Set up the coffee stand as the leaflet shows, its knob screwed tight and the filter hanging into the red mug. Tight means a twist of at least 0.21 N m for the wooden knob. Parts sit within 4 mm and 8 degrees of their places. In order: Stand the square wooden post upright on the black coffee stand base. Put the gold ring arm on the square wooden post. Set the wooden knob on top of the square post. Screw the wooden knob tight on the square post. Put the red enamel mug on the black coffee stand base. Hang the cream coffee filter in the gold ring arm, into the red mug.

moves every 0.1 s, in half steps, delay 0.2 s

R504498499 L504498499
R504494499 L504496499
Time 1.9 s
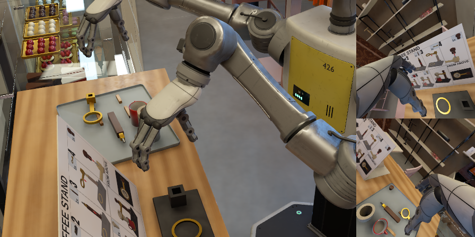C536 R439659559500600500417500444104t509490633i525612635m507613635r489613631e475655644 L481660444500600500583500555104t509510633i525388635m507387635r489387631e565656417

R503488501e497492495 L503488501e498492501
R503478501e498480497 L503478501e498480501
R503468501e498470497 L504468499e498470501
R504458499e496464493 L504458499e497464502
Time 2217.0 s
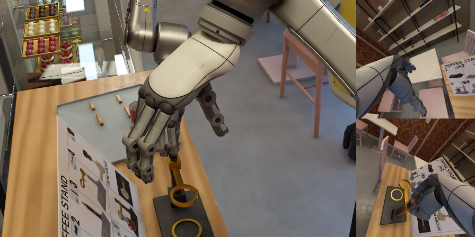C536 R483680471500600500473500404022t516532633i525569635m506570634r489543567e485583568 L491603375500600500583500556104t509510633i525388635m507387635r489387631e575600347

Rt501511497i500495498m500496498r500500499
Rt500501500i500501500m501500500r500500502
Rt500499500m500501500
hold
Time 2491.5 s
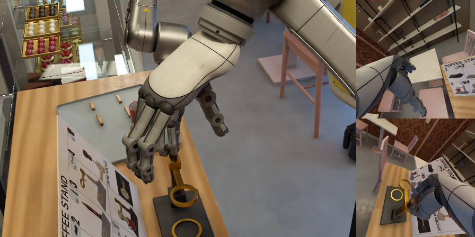C536 R483680471500600500473500404021t516532634i526569635m506569635r489544565e485583568 L491603375500600500583500556104t509510633i525388635m507387635r489387631e575600347

Rt501511497i499496499m500495498r500500499
Rt500501500i501500500m500499500r500499502
Rt500499500m500501500
Ri500501500
Rt500500499m500501500
Ri500502500m500501500
Rt499497500i500504500m500505500
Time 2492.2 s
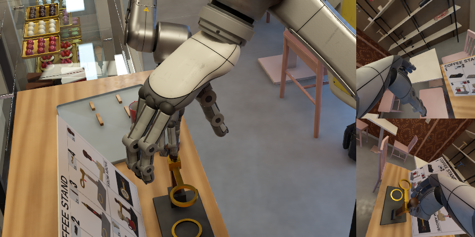C536 R483680471500600500473500404026t515529634i526571635m506571635r489544565e485583568 L491603374500600500583500556104t509510633i525388635m507387635r489387631e575600347

Rt499496500
Ri500502500m500503500
Ri500501500m500501500r500500502
Ri500502500r500500504
Rm500501500r500500505
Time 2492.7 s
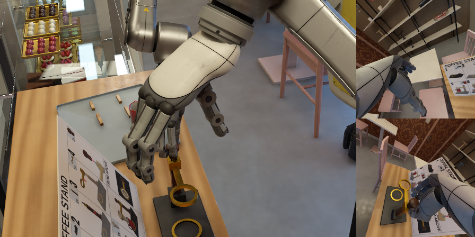C536 R483680471500600500473500404034t514525634i526574635m506576635r489544565e485583568 L491603374500600500583500556104t509510633i525388635m507387635r489387631e575600347

hold
hold
Rt500502500i499498500m500497500r500500501
Rt501504500i499497500m500496500
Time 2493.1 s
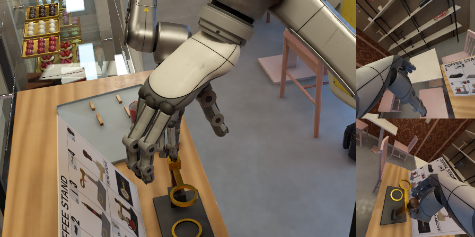C536 R483680471500600500473500404035t514525634i526576635m506576635r489544571e485583568 L491603375500600500583500556104t509510633i525388635m507387635r489387631e575600347

Rt501504501i500497501
Ri500497500m500496500
Rt500503500i500496500m500496500
Ri500498500m500499500
Rt501510497i499496499m500497499r500500498
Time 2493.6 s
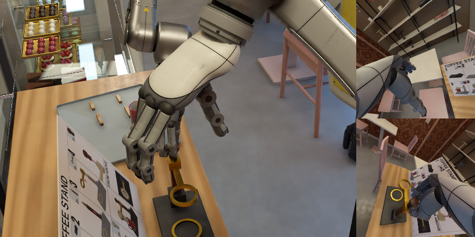C536 R483680471500600500473500404027t515529635i526572635m506571635r489543571e485583568 L491603375500600500583500556104t509510633i525388635m507387635r489387631e575600347

Rt501517495i499493498m500494497r500500497
Rt501512497i499495499m500495498r500500497
Rt501513497i499494499m500494498r500500497
Rt501514496i499494498r500500497
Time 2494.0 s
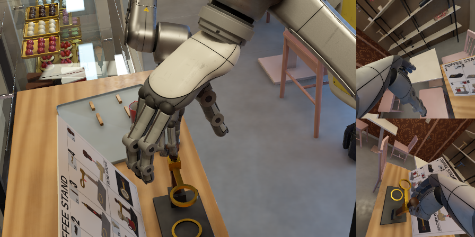C536 R483680471500600500473500404023t515532634i525570635m507570635r489544568e485583568 L491603375500600500583500556104t509510633i525388635m507387635r489387631e575600347

Rt501516496i499492498m500492498r500500497
Rt501517495m500492497r500501497
Rt500508498i500496499m500496499r500500499
Rt500500499i500501500m500501500r500500502
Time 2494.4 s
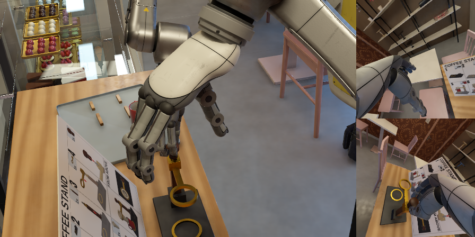C536 R483680471500600500473500404022t515531634i525569635m507570635r489544564e485583568 L491603375500600500583500556104t509510633i525388635m507387635r489387631e575600347

Rt500499500
Ri500501500m500501500
Rt500499500i500501500m500501500
Ri500502500m500502500
Rt499497500i500504500m500505500
Rm500504500
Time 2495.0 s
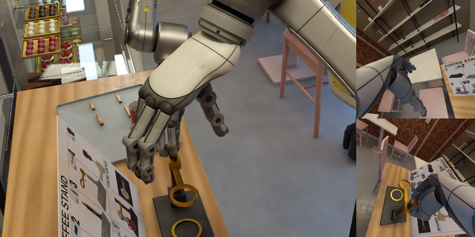C536 R483680471500600500473500404027t515529634i525571635m507572635r489544567e485583568 L491603374500600500583500556104t509510633i525388635m507387635r489387631e575600347

Ri500503500m500502500
Rt500498500i500502500m500501500r500500502
Rr500500503
Rr500500504
hold
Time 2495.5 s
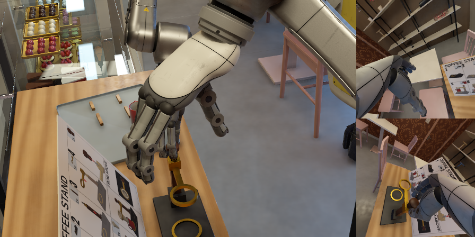C536 R483680471500600500473500404034t515526634i525576635m507576635r489544568e485583568 L491603374500600500583500556104t509510633i525388635m507387635r489387631e575600347

hold
Rt500503500i500497500m500497500
Rt501504500i500496500m500495500
Ri500496500
Rt501503500i500496500m500495500
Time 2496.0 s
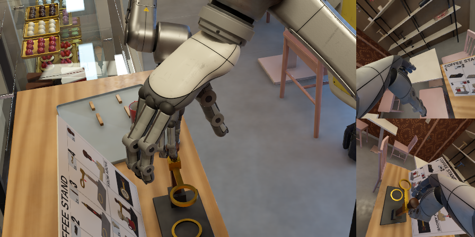C536 R483680471500600500473500404034t514526634i525576635m507576635r489544571e485583568 L491603374500600500583500556104t509510633i525388635m507387635r489387631e575600347

Rt500503500i500496500
Rt500500501
Rt500505499m500498499r500500499
Rt501512497i499496499m500495498r500500497
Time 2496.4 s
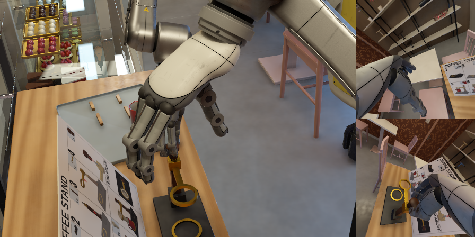C536 R483680471500600500473500404025t515529635i526570635m507570635r489544571e485583568 L491603374500600500583500556104t509510633i525388635m507387635r489387631e575600347

Rt501516495i499495498m500494497
Rt501514496r500500497
Rt501514496i499493498m500492497r500500497
Rt500507498i500496499m500496499r500500499
Rt500499500i500500501m500500501r500500502
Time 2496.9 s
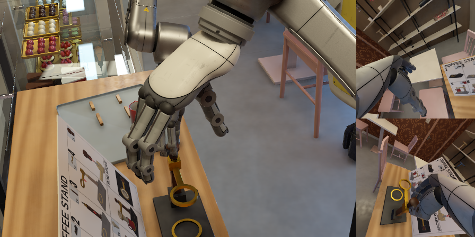C536 R483680471500600500473500404022t515531634i525569635m507570635r489544567e485583568 L491603375500600500583500556104t509510633i525388635m507387635r489387631e575600347

Ri500501500m500501500r500500502
Rt500499500m500501500
Ri500501500m500501500
Rt500499500i500502500m500502500
Rt499496500i500505500m500505500
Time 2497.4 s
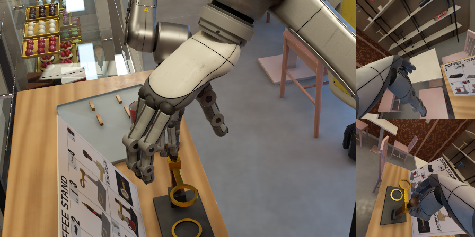C536 R483680471500600500473500404027t515529634i526571635m507572635r489544568e485583568 L491603374500600500583500556104t509510633i525388635m507387635r489387631e575600347

hold
Rr500500501
Rt500499500i500502500r500500502
hold
Rr500500502
hold
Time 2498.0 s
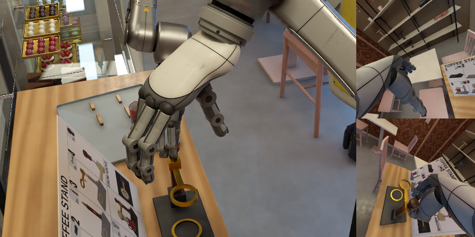C536 R483680471500600500473500404035t514525634i526576635m507576635r489544571e485583568 L491603374500600500583500556104t509510633i525388635m507387635r489387631e575600347

hold
Rt500503500i500497500m500496500
Rt501504500i500496500m500495500
Rt501504500i500496500m500495500
Rt501503500i500496500m500496500
Rt500503500i500496500m500497500
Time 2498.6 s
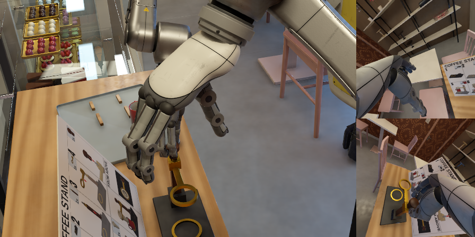C536 R483680471500600500473500404029t515528634i526573635m507572635r489544571e485583568 L491603374500600500583500556104t509510633i525388635m507387635r489387631e575600347

Rt500499500i500501500m500499500
Rt500506498i499498499m500496498r500500499
Rt501513496i499495498m499494497r500500497
Rt501517496i499493498m499492497
Rt501515496r500500497
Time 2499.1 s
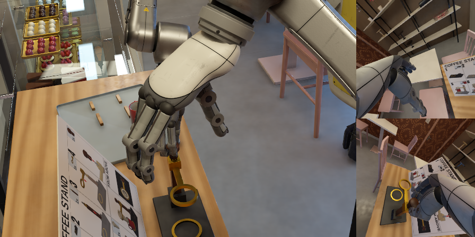C536 R483680471500600500473500404024t515530633i525570635m507570635r489544570e485583568 L491603374500600500583500556104t509510633i525388635m507387635r489387631e575600347

Rt501514497r500500497
Rt501514496m500492497r500500497
Rt500514496r500501497
Rt500514496r500501497
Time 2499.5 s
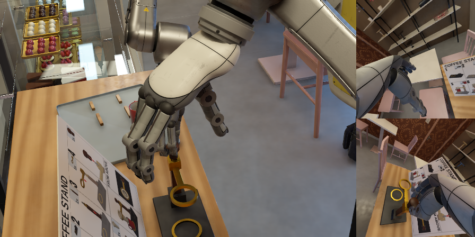C536 R483680471500600500473500404022t515531633i525570635m506569635r489544566e485583568 L491603375500600500583500556104t509510633i525388635m507387635r489387631e575600347

Rt500514496r500501497
Rt500507498i500497499m500496498r500500499
Rt500500499i500499500m500499500r500499502
Rt500499500i500501500m500501500
hold
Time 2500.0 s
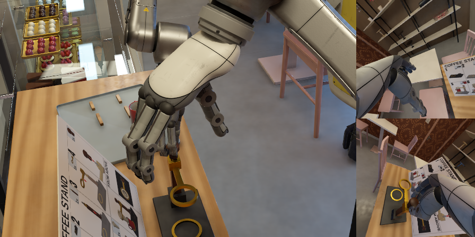C536 R483680471500600500473500404023t515531633i525570634m506569635r489545563e485583568 L491603375500600500583500556104t509510633i525388635m507387635r489387631e575600347

Rt500500501i500502500m500501500
Rt500499500i500502500m500502500
Rt500497500i500504500m500504500
Ri500502500
Rm500504500r500500501
Rt500499500i500501500r500500504
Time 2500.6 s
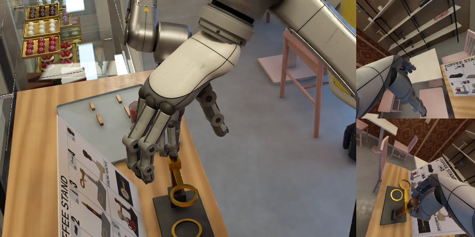C536 R483680471500600500473500404030t515527634i525573635m506573635r489544565e485583568 L491603374500600500583500556104t509510633i525388635m507387635r489387631e575600347

Rt500499500i500502500r500500505
hold
Ri500502501r500500502
Rr500500501
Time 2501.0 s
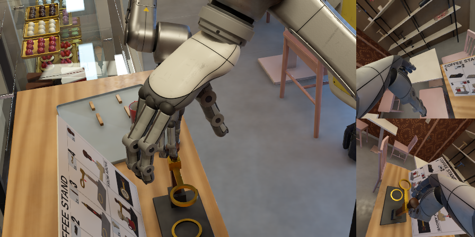C536 R483680471500600500473500404034t515526634i525575635m506576635r489544568e485583568 L491603374500600500583500556104t509510633i525388635m507387635r489387631e575600347

Rt500503500i500499500m500497500r500500501
Rt501504500i500495500m500495500
hold
Rt500503500i500496500m500495500
Rt500503501i500496500
